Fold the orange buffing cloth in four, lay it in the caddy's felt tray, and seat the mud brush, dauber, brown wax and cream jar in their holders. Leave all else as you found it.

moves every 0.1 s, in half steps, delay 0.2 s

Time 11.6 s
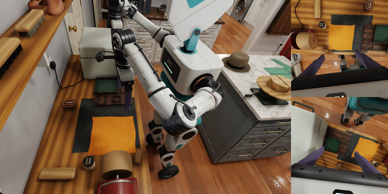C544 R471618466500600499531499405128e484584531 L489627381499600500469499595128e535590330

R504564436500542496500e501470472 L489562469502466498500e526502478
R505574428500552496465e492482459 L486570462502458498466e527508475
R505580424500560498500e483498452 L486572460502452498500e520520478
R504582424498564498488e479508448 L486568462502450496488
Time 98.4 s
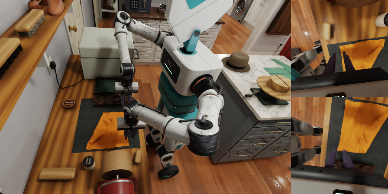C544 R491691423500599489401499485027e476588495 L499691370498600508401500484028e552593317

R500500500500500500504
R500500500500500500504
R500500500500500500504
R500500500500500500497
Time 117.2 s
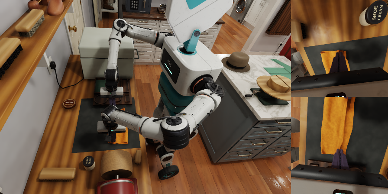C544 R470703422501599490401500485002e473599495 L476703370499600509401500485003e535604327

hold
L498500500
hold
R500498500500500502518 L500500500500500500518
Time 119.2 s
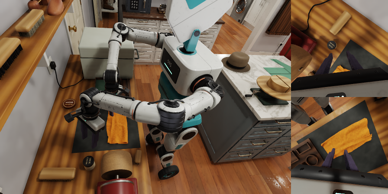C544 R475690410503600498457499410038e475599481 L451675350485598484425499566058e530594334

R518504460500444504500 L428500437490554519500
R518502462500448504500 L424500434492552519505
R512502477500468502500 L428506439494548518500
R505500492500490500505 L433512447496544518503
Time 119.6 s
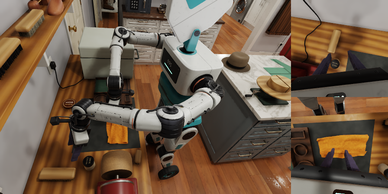C544 R479691400501600499506499400042e478601470 L433675335465593487463499593075e530602331

L450528461496534516500
R500500500 L469544473499524512500
L485546484499512506500
R500500500500500500497 L494540495500504502500
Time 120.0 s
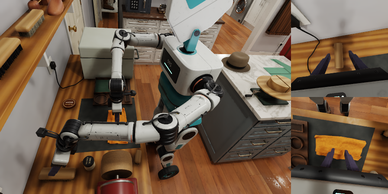C544 R480691399500600500515500401042e478602469 L422678326453588496490499599078e528609332

L496522502
hold
R500500500500500500507
hold
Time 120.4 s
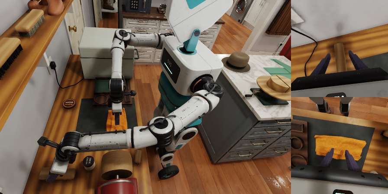C544 R480691399500600500515499401047e478602470 L420686324451587499496499600078e527616334

hold
hold
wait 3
R506508503500500500540
R514518503500500500540
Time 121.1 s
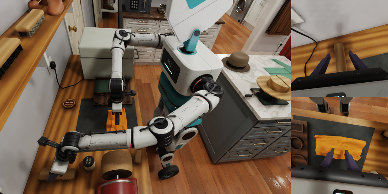C544 R480692399500600500515499401044e478602470 L420686324451587498495499600078e527616334

R516528504500500500540
R514532501500500500540
R510534501500500500540
R504532500500500500540
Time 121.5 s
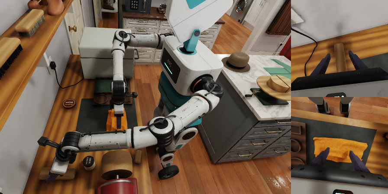C544 R483697399500600500515499401087e478604469 L420686324451587498495499600078e527616334

R496526500
R490520497
R478510496
R466502495
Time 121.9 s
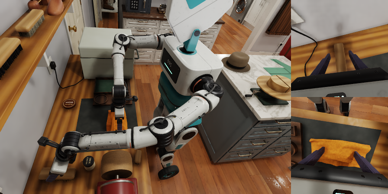C544 R483702399500600500515500401124e478607468 L420686324451587498495499600078e527616334

R458500494
R456500494
R454500493
R454500495
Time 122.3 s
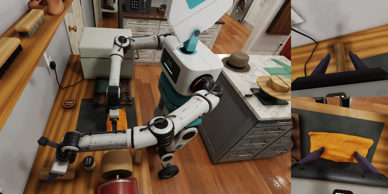C544 R475703398501600500515500401127e478609468 L420686324451587498495499600078e527616334

R462498496
R470492497
R480476498
R492462499500500500490
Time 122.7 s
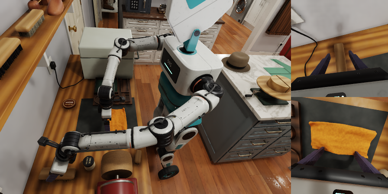C544 R466703397501600500515499401127e478612467 L420686324451587498495499600078e527616334

R512454501500500502473
R536454506500500502460
R552466507500500500460
R560482508500500498460e501470508
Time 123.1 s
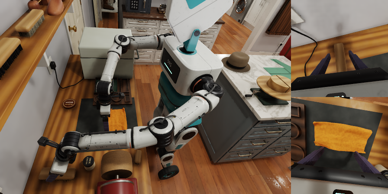C544 R468693397500600499515499401124e478606468 L420686324451587499495499600078e527616334

R552494505500500498460 Le500492500
R538500506500500500460
R520502504500500500469
hold
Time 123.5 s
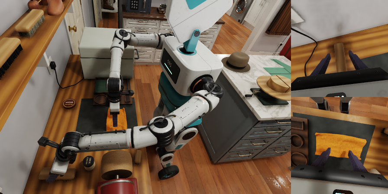C544 R478691398500600499515499401064e478601470 L420686324451587498495499600078e527615334

hold
hold
hold
hold
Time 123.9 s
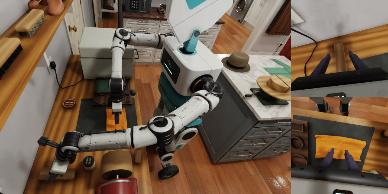C544 R480691399500600499515499401044e478601470 L420686324451587498495499600078e526615334

hold
hold
R494524499499498508500
R488546499498498518500
R492552497496500518500
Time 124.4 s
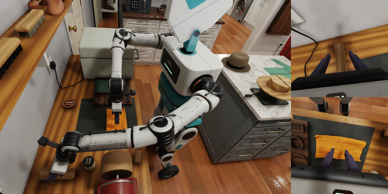C544 R479693399498600499515499401044e478601470 L420686324451587498495499600078e526615334

R496546498497500512500
R496538502
R498528502500500502492
R500516500
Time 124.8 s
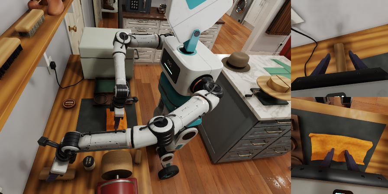C544 R478703399489599498516499401044e479605467 L420686324451587498495499600078e526615334

R502506500500500500490
hold
R500508500500500500490
R500508500500500500490
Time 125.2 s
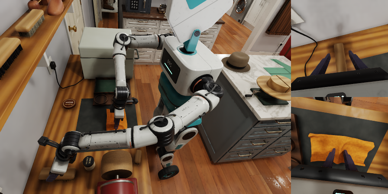C544 R478704399488599497515499401035e479605467 L420686324451587498495499600078e526615334

R500506500500500500490
R500506500500500500490
R500506502500500500492
R498506502500500500492
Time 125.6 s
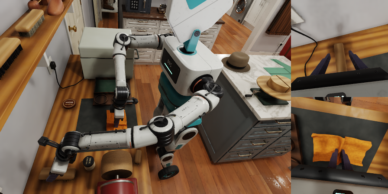C544 R478704398488599497515499401015e479605467 L420686324451587498495499600078e526615334

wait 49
R500504500
R500502500
R498494502
R498484502
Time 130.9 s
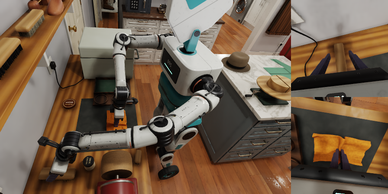C544 R478704398488599497515499401008e479605467 L420686324451587498495499600078e526615334

R498472500
R500466500
R500478500
hold
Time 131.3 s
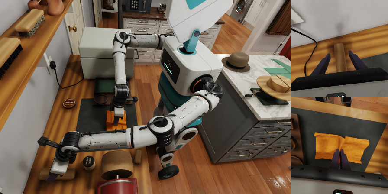C544 R477700399488599497515499401007e478604468 L420686324451587498495499600078e526615334

hold
hold
hold
R500476500
R500448500
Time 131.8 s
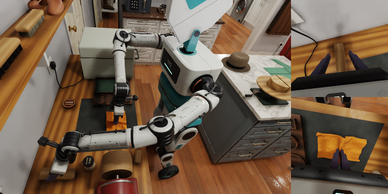C544 R477698399488599497515499401007e478602468 L420686324451587498495499600078e526615334

R500426500
R502412500
R500398502
R495394510502502498500e510446521
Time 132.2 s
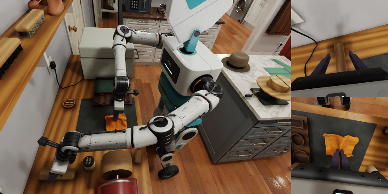C544 R477683398488599497515499401007e479594471 L420686324451587499495499600078e526615334

R478408536502518498500e506448537
R458430562500538500500
R440462578500552500500
R429488587502558498500 L500500500
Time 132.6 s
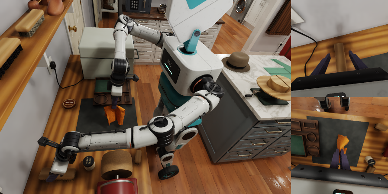C544 R474665404488599498506499400007e480586476 L420686324451587499495499600078e526615334

R427500589502562498500
R431502592502564500495
R433502590500564502500e498494558
R435502588500564502500e501494552
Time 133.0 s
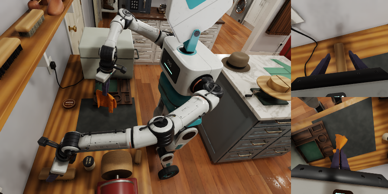C544 R459662422490599504462500407005e478583490 L420686324451587498495499600078e527615334

R433500586502564500500
R429500583502564500500
R429502587500562500500
R433502592500558500500
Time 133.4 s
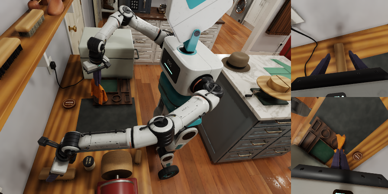C544 R445662441492599508423499436003e478583502 L420686324451587499495499600078e527615334

R449504591502550500500
R465508585502542502500e506502541
R481510572502530502500e510500541
R490508561500520500500e508502539
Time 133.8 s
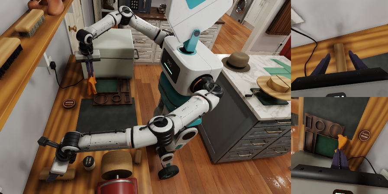C544 R432663461497599511404500473003e477586511 L420686324451587499495499600078e527615334

R493508550
R498512538
R516524522502500500500
R533538511
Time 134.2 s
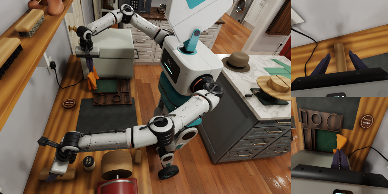C544 R430665473498599511401500485003e479586520 L420686324451587499495499600078e527614334

R546550507
R556558508
R563560510e508530541
R567560511
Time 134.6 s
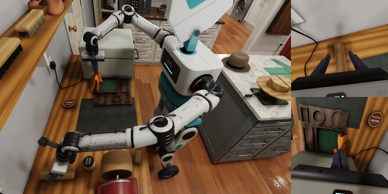C544 R439676476497599512401499485003e481589528 L420686324451587499495499600078e527614334

R563560510
R558562508
R552558505e502534522
R544550504e502536522
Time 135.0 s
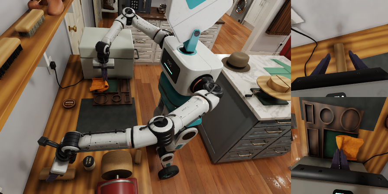C544 R453689478497599512401499485003e482595534 L420686324451587499495499600078e527615334

R534540505
R526530503
R514516501
hold
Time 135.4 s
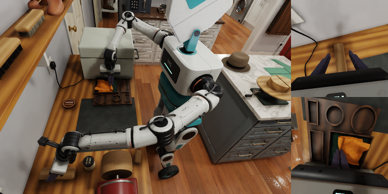C544 R461698479498599512401499485003e482601537 L420686324451587498495499600078e527615334

hold
hold
R500502500500500500514
R500502500500500500506
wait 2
R500500500
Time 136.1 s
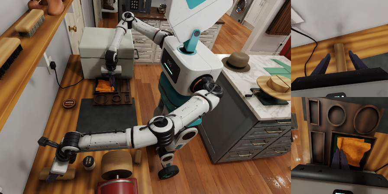C544 R461699479498599512401499485003e482601537 L420686324451587498495499600078e527615334

hold
hold
hold
hold
hold
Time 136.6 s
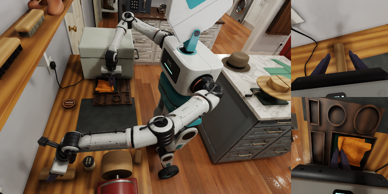C544 R461699479498599512401500485008e482601537 L420686324451587498495499600078e527615334

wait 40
R502500500500500500509
R506500501
R508494501 L500504500
R506470501498502500500 L498522500
R498442498498504500519 L496542500
R489420493494510499500 L496548500
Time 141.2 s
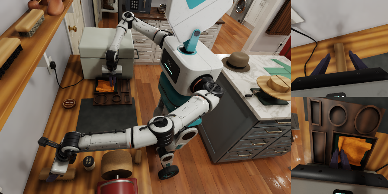C544 R463696479498599511401499486017e483600538 L420688324451587499495499600078e526616334

R474414481490518499513 L496544500500500502486
R448438461486524499500 L500534500
R422468438484526498512e476488455 L500526500500500500462
R411492429482530500500e469498445 L498516500
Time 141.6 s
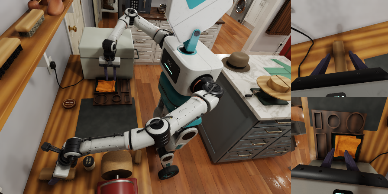C544 R458681476499600505400499495042e485596541 L419697324451587499496499600076e525621336

R409500427482532502513e469508443
R407504426481532504500e471514443
R405502424481532506512
R407500424481532508500
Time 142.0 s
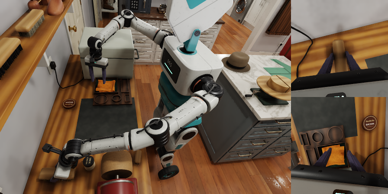C544 R439678461499600493402500518067e480596530 L419698324450587498495499600049e524622337

R407500424481532510512 L502506500
R405502426483532510500 L502484500
R405502428485528511510 L502458502
R414504435487524511500 L500434500
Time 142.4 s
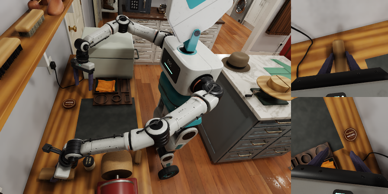C544 R419678444491598480409500541090e474600516 L419698324451587498495499600049e525622337

R427512445489520509506 L502430498
R448530461491516507500 L500456500
R464546476493512507500 L500486500
R481548490
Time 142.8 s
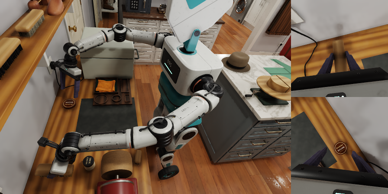C544 R402680431483595474417500556106e471606498 L419685324451587499495499600049e526616334

R494538495500502504500
R498522500
R500508500
hold
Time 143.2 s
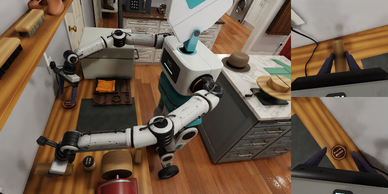C544 R399689429479594473420499560106e471613493 L419685324451587499496499600049e526615334

hold
L510486523500502500500
L519474550500506500500e524460476
L530478581500514500500e529460473
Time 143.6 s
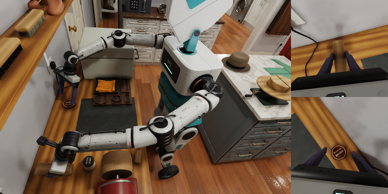C544 R399689429479594473420499560106e471613493 L420685324451587499496499600049e526615334

L538492604500520498500e524474478
L543498617500524498500e520478484
L544498623502528500500e513480489
L546498625502532500500
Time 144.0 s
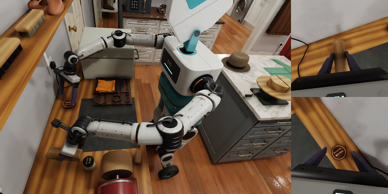C544 R399689429479594473420499559106e471613493 L428681347451587505509500600049e533607328

L548498625500534498500
L548498625500534498500
L548500625502534498500e489494511
L548500621502536500500e486490515
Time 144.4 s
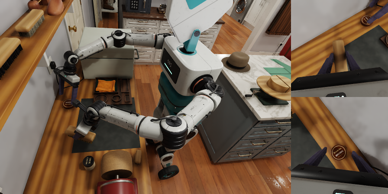C544 R399689429479594473420499560106e471613493 L437681371453587515530500595049e534605327

L548500621502536500500
L548502621500536500500
L546500623500536498500
L544498621500536498500e466498541
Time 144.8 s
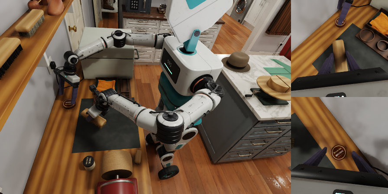C544 R399689429479594473420499560106e471613493 L449681401460587528557500582049e529603332

L544496621500538500500e465498545
L544496621502536500500e463502553
L546498623502536500500e462508557
L546502621502536500500e464508561
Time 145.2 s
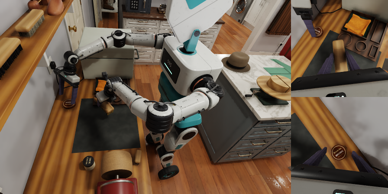C544 R399689429479594473420499560106e471613493 L459681428470587538577499564049e521603342

L547504617500534500500
L549500617500532500500
L551498618502530500500
L547498615502528500500e476508580
